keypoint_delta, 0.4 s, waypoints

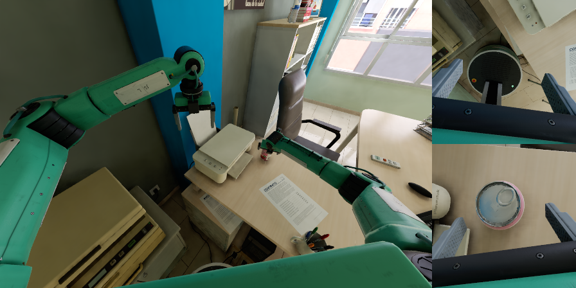R 341 682 650, 17 87 46, 93 0 -36, 110. L -74 320 434, 0 100 0, 99 0 13, 110. Camera 785, 0 69 72, 100 0 0

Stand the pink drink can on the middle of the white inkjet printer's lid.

R511536532498499500498501500 L500500500
